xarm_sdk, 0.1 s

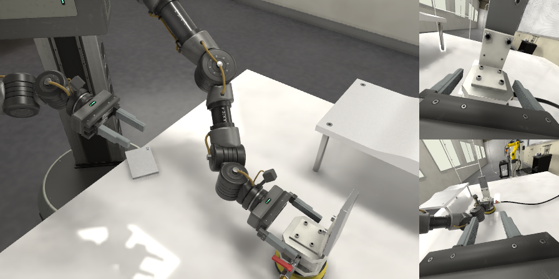R 523 255 293, 52 81 -26, 84 -54 0, 49. L 707 622 112, 70 70 -17, 71 -71 0, 110. Camera 1144 347 831, -73 9 -67, 12 99 1
right.set_servo_cartesian([523.0, 254.6, 292.7, -179.9, -74.9, 57.2])
right.set_gripper_position(381)
left.set_servo_cartesian([707.0, 622.1, 112.4, -179.9, -80.2, 44.8])
left.set_gripper_position(850)

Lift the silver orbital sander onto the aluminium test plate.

right.set_servo_cartesian([522.9, 254.2, 292.8, -179.9, -75.0, 57.2])
left.set_servo_cartesian([720.8, 635.7, 108.1, -180.5, -80.2, 45.4])
